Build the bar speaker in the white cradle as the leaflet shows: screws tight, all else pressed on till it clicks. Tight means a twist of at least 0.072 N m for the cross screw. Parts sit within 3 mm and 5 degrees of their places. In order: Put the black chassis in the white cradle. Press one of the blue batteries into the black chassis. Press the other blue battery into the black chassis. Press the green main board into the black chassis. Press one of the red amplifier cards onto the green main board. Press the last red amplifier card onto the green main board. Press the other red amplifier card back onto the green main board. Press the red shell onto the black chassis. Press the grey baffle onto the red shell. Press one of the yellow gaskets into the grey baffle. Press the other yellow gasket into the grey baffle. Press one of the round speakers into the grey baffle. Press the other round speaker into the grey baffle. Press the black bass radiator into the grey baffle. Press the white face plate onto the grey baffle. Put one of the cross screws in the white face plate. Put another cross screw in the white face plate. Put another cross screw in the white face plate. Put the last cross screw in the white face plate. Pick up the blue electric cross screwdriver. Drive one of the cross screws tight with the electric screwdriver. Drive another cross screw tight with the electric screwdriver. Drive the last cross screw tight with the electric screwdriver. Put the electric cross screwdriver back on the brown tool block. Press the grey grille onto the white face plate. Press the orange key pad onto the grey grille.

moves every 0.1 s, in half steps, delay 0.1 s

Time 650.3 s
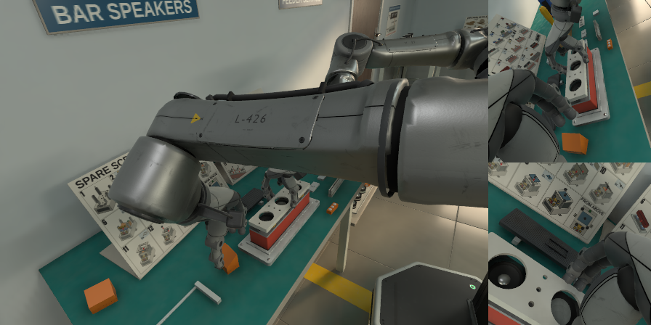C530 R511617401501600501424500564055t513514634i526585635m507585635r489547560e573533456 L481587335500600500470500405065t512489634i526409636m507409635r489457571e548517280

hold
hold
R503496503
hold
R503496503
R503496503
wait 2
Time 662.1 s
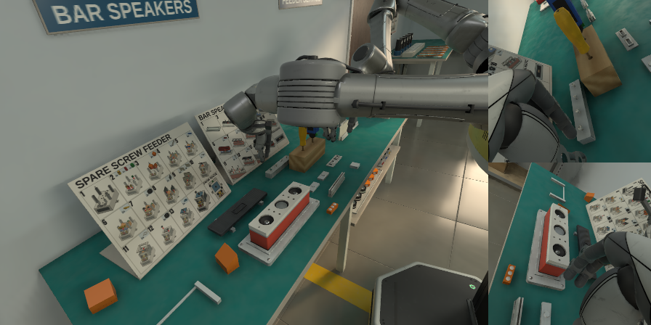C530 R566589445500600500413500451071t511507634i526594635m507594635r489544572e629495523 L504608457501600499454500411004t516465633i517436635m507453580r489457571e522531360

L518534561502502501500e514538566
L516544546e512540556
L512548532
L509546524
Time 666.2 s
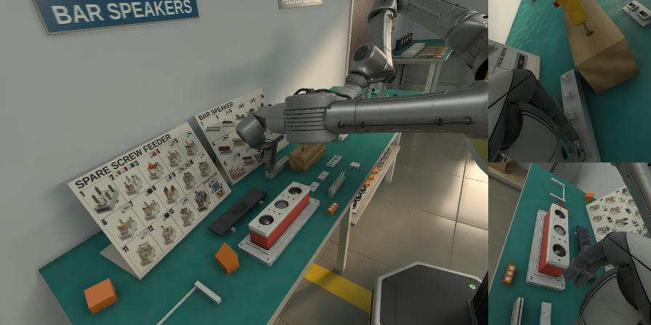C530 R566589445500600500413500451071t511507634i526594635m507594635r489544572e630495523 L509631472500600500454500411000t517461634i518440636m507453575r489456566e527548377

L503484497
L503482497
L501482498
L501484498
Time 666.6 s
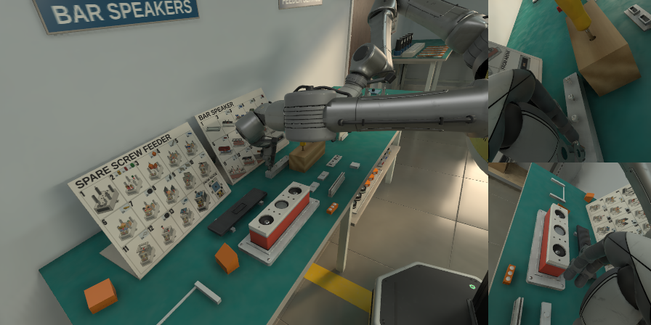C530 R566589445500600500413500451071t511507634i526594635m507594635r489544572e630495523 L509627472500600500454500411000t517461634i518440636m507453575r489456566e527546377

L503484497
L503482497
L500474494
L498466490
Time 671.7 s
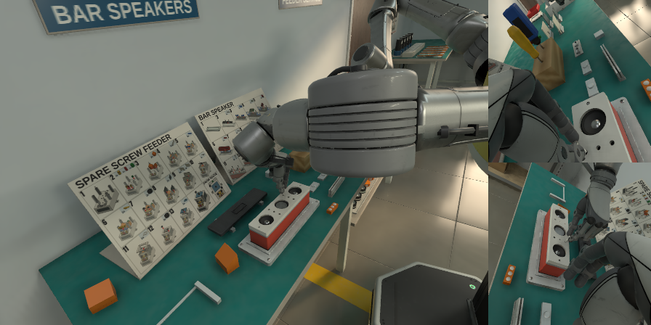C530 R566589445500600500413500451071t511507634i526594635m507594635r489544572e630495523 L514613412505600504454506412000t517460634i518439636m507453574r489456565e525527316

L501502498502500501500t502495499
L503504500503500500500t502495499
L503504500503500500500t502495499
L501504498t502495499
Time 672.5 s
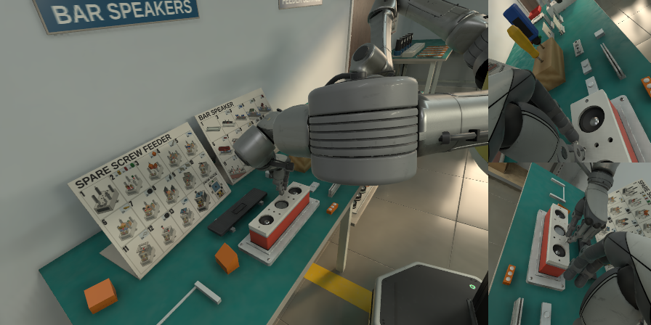C530 R566589445500600500413500451071t511507634i526594635m507594635r489544572e630495523 L514614412505600506454508412000t517460634i518439636m507453574r489456565e526528315

Lt502496499
L503500500t502495499
L503502500t502495499
L503504500t502495499
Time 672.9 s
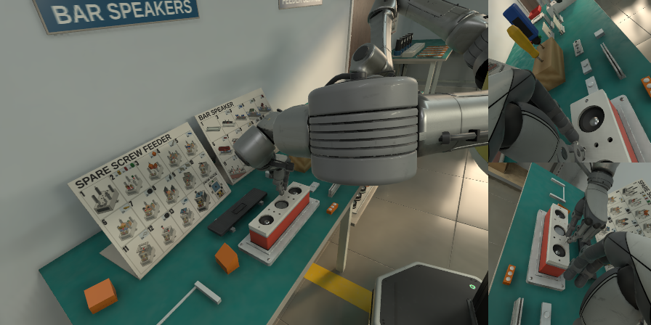C530 R566589445500600500413500451071t511507634i526594635m507594635r489544572e630495523 L514615412505600506454508412000t517460634i518439636m507453574r489456565e525529315

L503504500t502496499
L503504500t502496499
L503504500t502495499
L503504500t502495499
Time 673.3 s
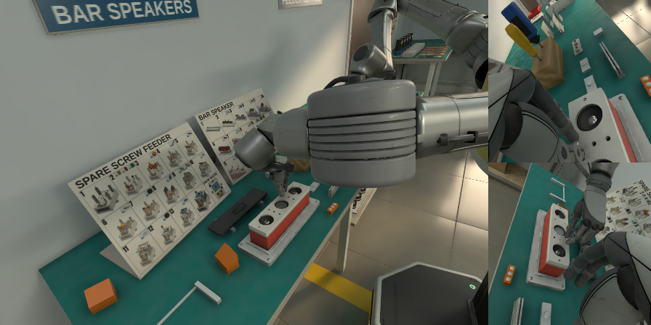C530 R566589445500600500413500451071t511507634i526594635m507594635r489544572e630495523 L514616412505600506454508412000t517460634i518439636m507453574r489456565e525529315

Lt502495499
Lt502495499
Lt502496499
Lt502495499
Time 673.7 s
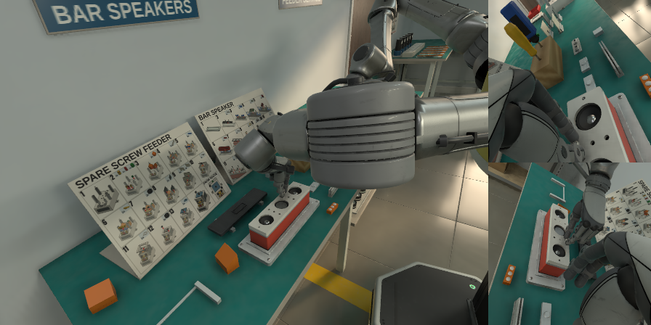C530 R566589445500600500413500451071t511507634i526594635m507594635r489544572e630495523 L514616412505600506454508412000t517460635i518439636m507453574r489456565e525530315

Lt502497499i500503499
Lt501499500i500501500
Lt500501500i500499500
hold
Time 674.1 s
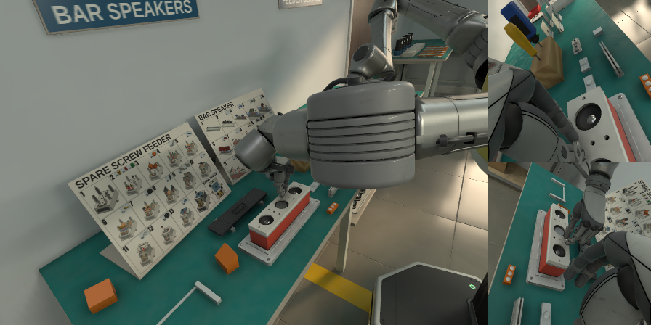C530 R566589445500600500413500451071t511507634i526594635m507594635r489544572e630495523 L514616412505600506454508412000t517461635i517438636m507453574r489456565e525530315

Lt500501500i500499500
Lt500501500i500499500
Lt500503500i500497500
Lt499507499i499494499m500500502r500500502
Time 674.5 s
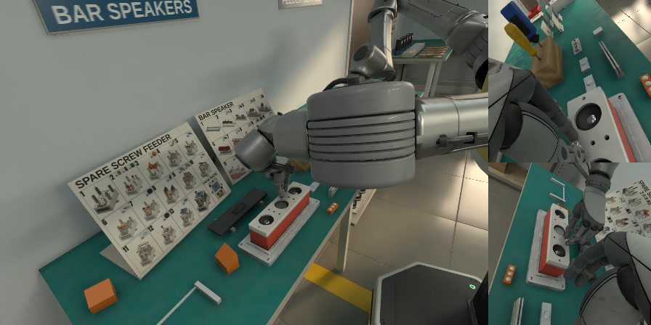C530 R566589445500600500413500451071t511507634i526594635m507594635r489544572e630495523 L514616412505600506454508412001t516462635i517437636m507453574r489456565e525529315

Lr500501504
Lt499503500i499497500m500500502r500501504
Lt500499500m500500502r500501503
Lm500500502r500500502
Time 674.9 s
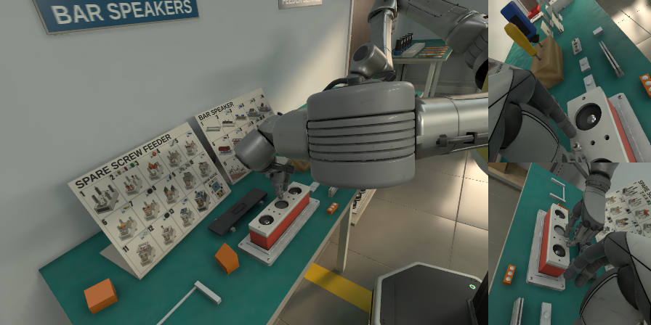C530 R566589445500600500413500451071t511507634i526594635m507594635r489544572e630495523 L514616412505600506454508412008t516467634i516432636m507453577r489457570e525529315

Lm500500502
Lm500500502r500500501
Lm500500502
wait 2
L503484500e499490507
L502470504i500501500
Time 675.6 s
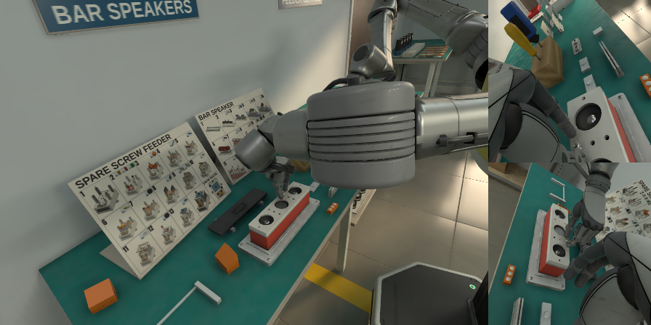C530 R566589445500600500413500451071t511507634i526594635m507594635r489544572e630495523 L514615412505600506454508412008t516466634i516432636m507453579r489457571e525528315

L504464522
L506468545
L505482571499500502500
L503498591497500503500e482500590
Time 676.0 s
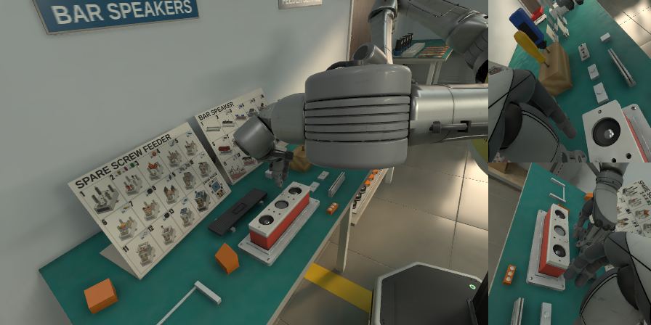C530 R566589445500600500413500451071t511507634i526594635m507594635r489544572e630495523 L514610421505600506454507412007t516466634i517433636m507453579r489457571e524526322

L504506599497500503500e483504602
L505506600497500503500e488510601
L506506599497500503500e494514601
L505506600497500503500e501518602
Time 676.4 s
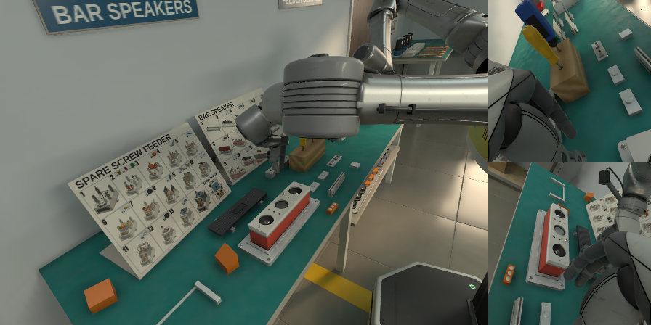C530 R566589445500600500413500451071t511507634i526594635m507594635r489544572e629495523 L514611442504600503453504412007t516466634i517433636m507453580r489457571e521527343

L504504602499500504500e505520603
L504506599499500504500e511526600
L505506595499498504500e516526597
L503510588499498504500e522528591
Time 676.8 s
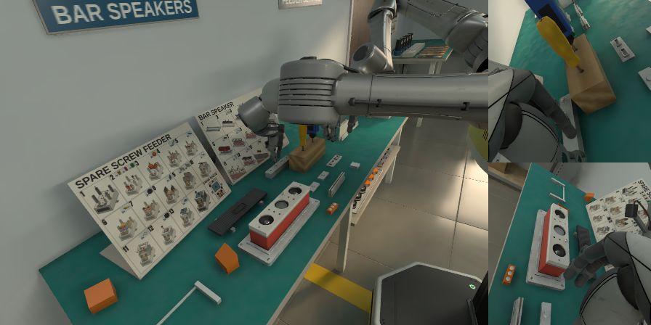C530 R566589445500600500413500451071t511507634i526594635m507594635r489544572e629495523 L514613464502600500454501411007t516466634i517433636m507453580r489457571e523531365

L505518573e521534582
L505532558500500503500e523540568
Re496502499 L505544537
L503546521
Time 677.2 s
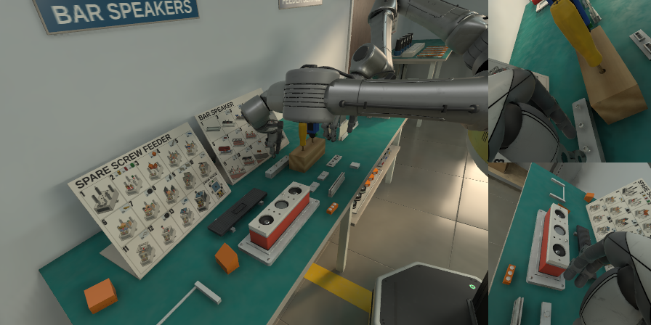C530 R566589445500600500413500451071t511507634i526594635m507594635r489544572e630495523 L515620477501600499454500411007t516466634i517433636m507453580r489457571e527538379

L501542511
L502536507
L503524505
L503516503
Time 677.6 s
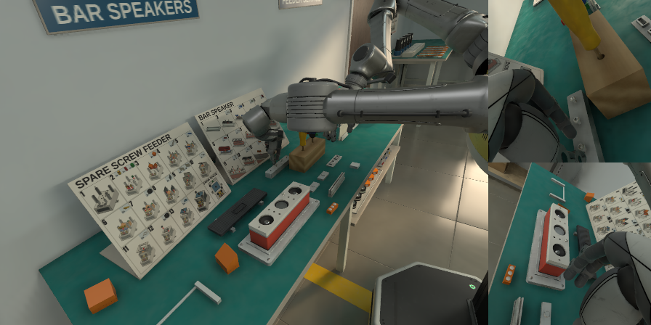C530 R566589445500600500413500451071t511507634i526594635m507594635r489544572e629495523 L515628480501600500454500411007t516466634i517433636m507453580r489457571e529545383

L503508500
hold
hold
hold
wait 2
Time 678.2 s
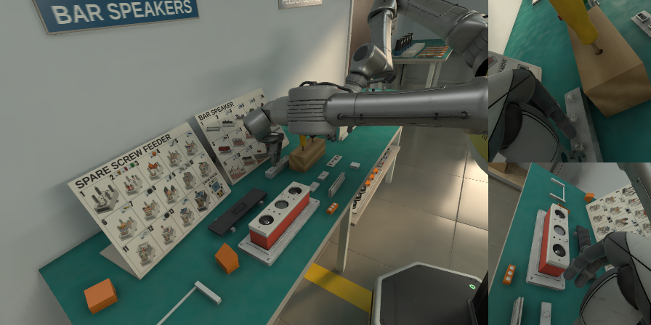C530 R566589445500600500413500451071t511507634i526594635m507594635r489544572e629495523 L515629480501600500454500411007t516466634i517433636m507453580r489457571e529546383

L501496496
hold
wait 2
L503502500
L503506500
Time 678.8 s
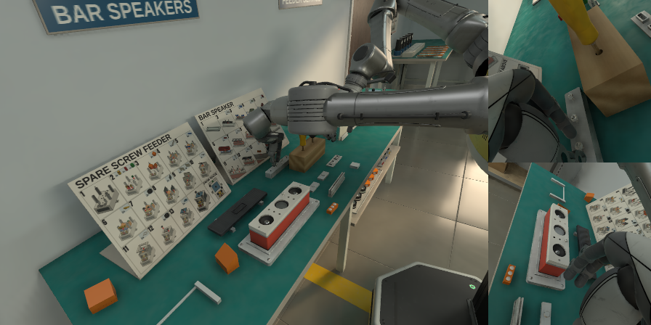C530 R566589445500600500413500451071t511507634i526594635m507594635r489544572e629495523 L515629480501600500454500411007t516466634i517433636m507453580r489457571e529546383

L503508500
L501508498
hold
L503500497
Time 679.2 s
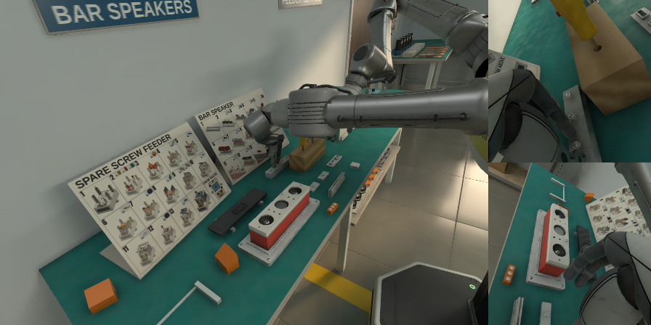C530 R566589445500600500413500451071t511507634i526594635m507594635r489544572e629495523 L515631480501600500454500411007t516466634i517433636m507453580r489457571e530547384

hold
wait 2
L501498496t500499500i500503500
Lt501496500i501506500
Li501506500
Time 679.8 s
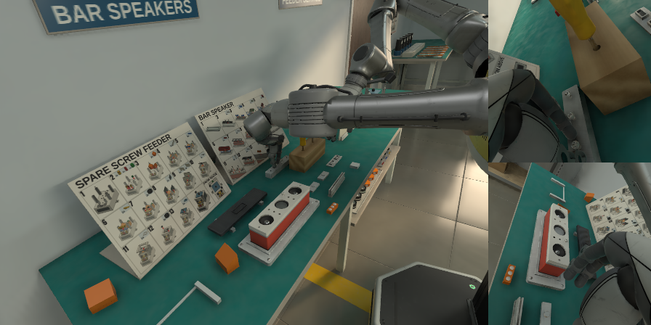C530 R566589445500600500413500451071t511507634i526594635m507594635r489544572e629495523 L515631480501600500454500411004t516465634i517436636m507453580r489457571e530547384

Lt501496501i501506500
Lt501497501i501506500
Lt500500499i500503500
Lt500496498i500506497m500500499r500500499
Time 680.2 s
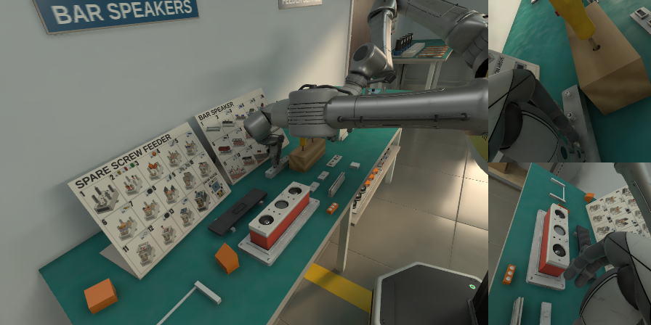C530 R566589445500600500413500451071t511507634i526594635m507594635r489544572e629495523 L515631480501600500454500411000t516463635i518440637m507453580r489457571e530547384

Lm500500497r500500497
L500500497t501494498i501503498m500500496
Lt500495499r500500497
Li500502499m500500497r500499498
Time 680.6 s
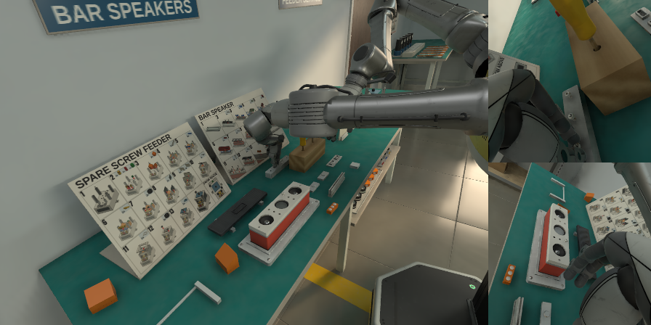C530 R566589445500600500413500451071t511507634i526594635m507594635r489544572e629495523 L515631480501600500454500411000t516464634i518443636m507453576r489457568e530548384

hold
hold
hold
L501500493r500500499
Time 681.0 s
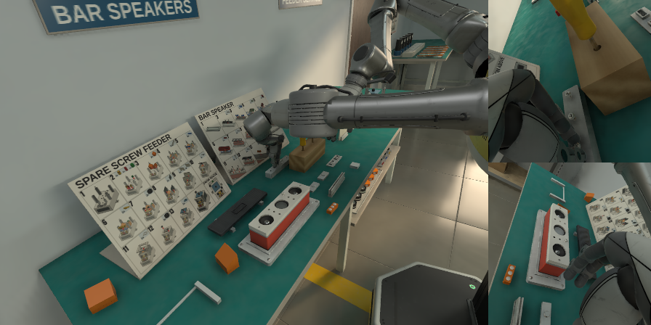C530 R566589445500600500413500451071t511507634i526594635m507594635r489544572e629495523 L515631480501600500454500411000t516464634i518443636m507453574r489456567e530548384

hold
L500502494
hold
hold
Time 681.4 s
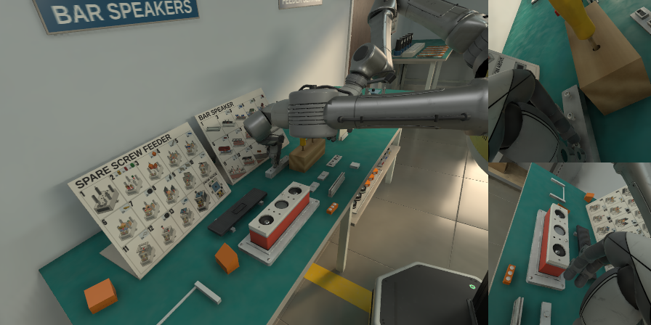C530 R566589445500600500413500451071t511507634i526594635m507594635r489544572e629495523 L515631480501600500454500411000t516463634i518442636m507453574r489456566e530548384

L500494494
L500490494
L500486494
L500484497
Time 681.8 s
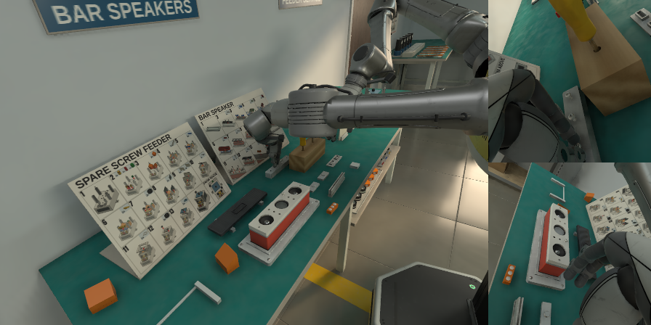C530 R566589445500600500413500451071t511507634i526594635m507594635r489544572e629495523 L515630480501600500454500411000t516462634i518443636m507453574r489456566e529547383

L500482497t500496499i500501499
L501482496t501494499i501504499
L501482496
L501482496
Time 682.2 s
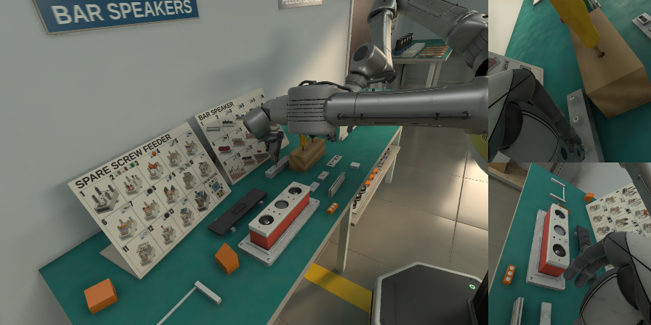C530 R566589445500600500413500451071t511507634i526594635m507594635r489544572e629495523 L515627480501600500454500411000t517459634i519447635m507453574r489456566e529545382

L500476494t500494499i500503499
L499468492e498480499
L497458482
L496452468
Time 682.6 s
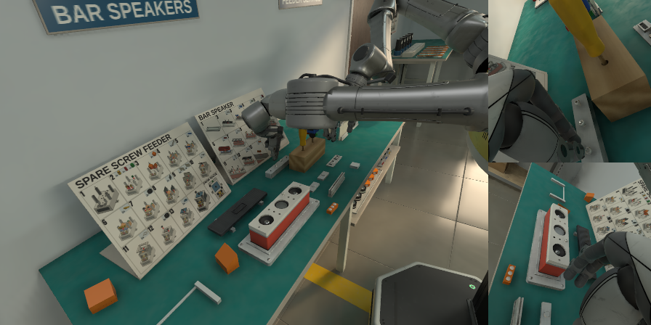C530 R566589445500600500413500451071t511507634i526594635m507594635r489544572e629495524 L514620478500600500454500411000t517458634i518446635m507453574r489456566e528539380

L502462443
L506476423e478466431
L508482412e481466422
L508486409e485472420
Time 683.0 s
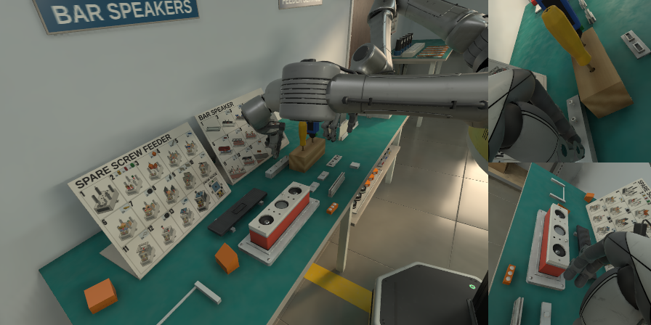C530 R566589445500600500413500451071t511507634i526594635m507594635r489544572e629495523 L515614464500600500454500411000t517458634i518446635m507453574r489456566e523530365

L508486412
L508486412
L508486412
L510486410e499478425
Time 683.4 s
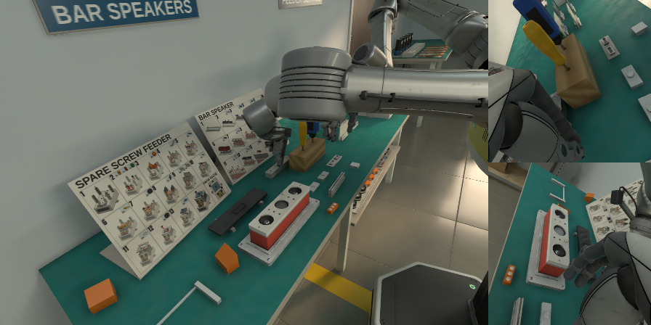C530 R566589445500600500413500451071t511507634i526594635m507594635r489544572e630495523 L517611445500600500454500411000t517458634i518446635m507453574r489456566e522524346

L510486410e504478426
L510486413e508484424
L509486414e511490427
L507486419e513490431
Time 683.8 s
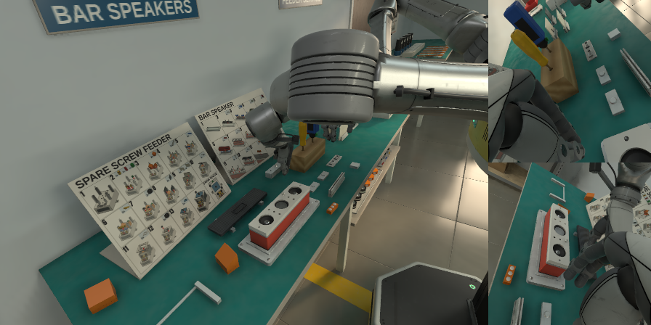C530 R566589445500600500413500451071t511507634i526594635m507594635r489544572e630495523 L519609426500600501454501411000t517458634i518446635m507453574r489456566e524519329

L508488427
L509492436
L506496444
L506500454
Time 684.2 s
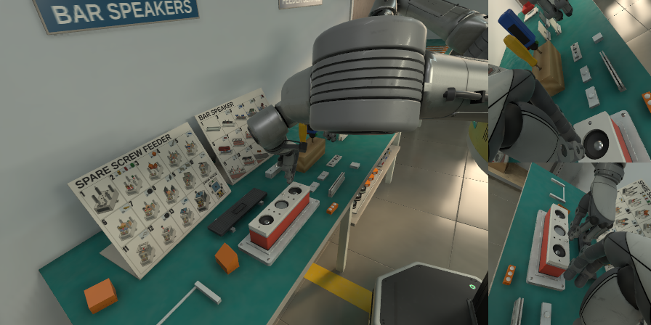C530 R566589445500600500413500451071t511507634i526594635m507594635r489544572e630495523 L520607412500600500454500411000t517458634i518446635m507453574r489456566e527517316

L505512467
L504520477
L502520486
L502514491e497504503
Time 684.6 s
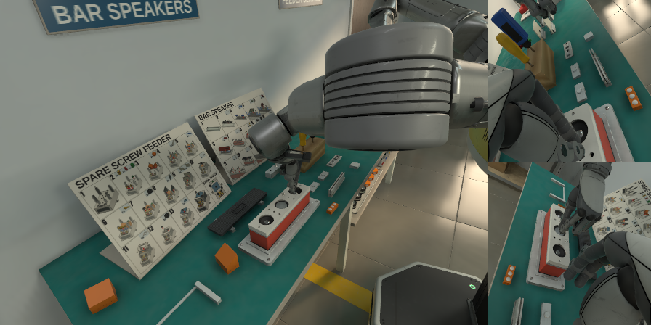C530 R566589445500600500413500451071t511507634i526594635m507594635r489544572e630495523 L521610406501600500454500411000t517458634i518446635m507453574r489456566e528519311

L502508494
hold
hold
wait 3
L503498503
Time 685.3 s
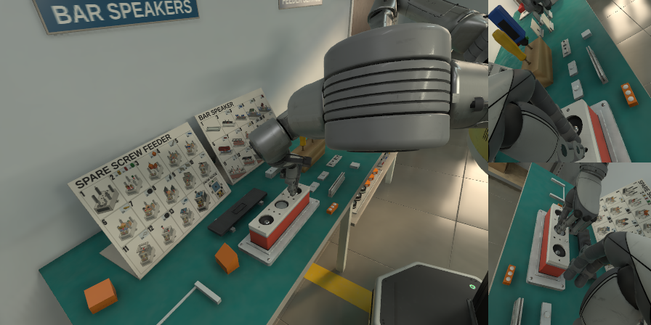C530 R566589445500600500413500451071t511507634i526594635m507594635r489544572e629495523 L521612405501600500454500411000t517458634i518446635m507453574r489456566e528519312

hold
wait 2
Lt500496499i500503499
L503494503t500497500i500501500m500500503r500500502
L502492513t500501500i499494500m500500505r500501505
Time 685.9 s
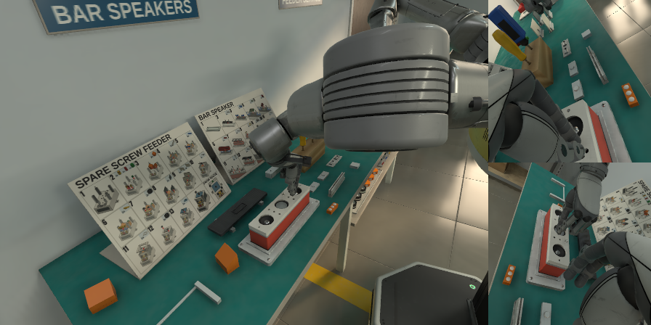C530 R566589445500600500413500451071t511507634i526594635m507594635r489544572e629495523 L521611406501600500454500411000t517458635i518445635m507453574r489456566e528519312

L501492530t499506500i498486502m500500506r500501505
L497496558t499508500i499489500
L494500583e478510579
L496502595e479510591
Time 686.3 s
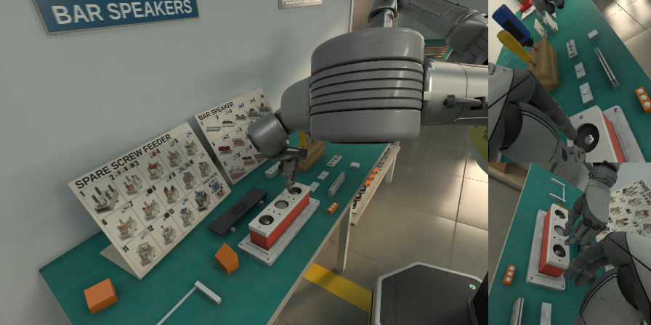C530 R566589445500600500413500451071t511507634i526594635m507594635r489544572e629495523 L519611420501600500454500411006t516465635i517433636m507453580r489457571e525520322

L496502598e483514592
L495500597e487518590
L495500597e492522588
L495500597e495526591
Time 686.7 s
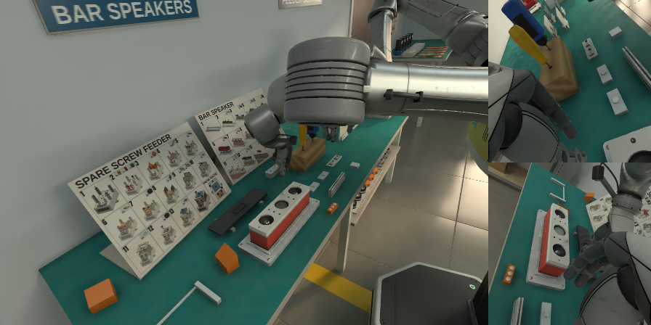C530 R566589445500600500413500451071t511507634i526594635m507594635r489544572e629495523 L518612439501600499454500411006t516466635i517433636m507453580r489457571e522523342

L495504597e500528591
L493504595e506532590
L495502594e511532587
L496502587e514534587
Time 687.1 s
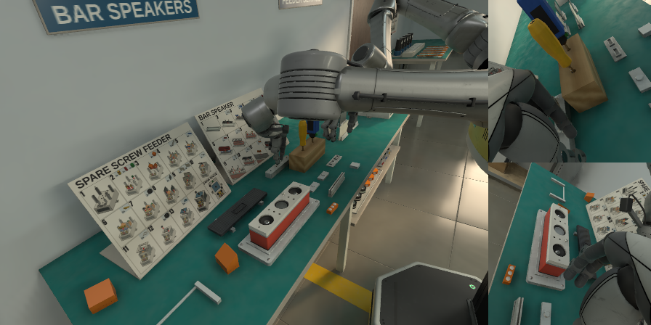C530 R566589445500600500413500451071t511507634i526594635m507594635r489544572e629495523 L516613462501600499454500411006t516466635i517433636m507453580r489457571e523529361

L495504581e518534582
L496516568
L499526555
L501538538
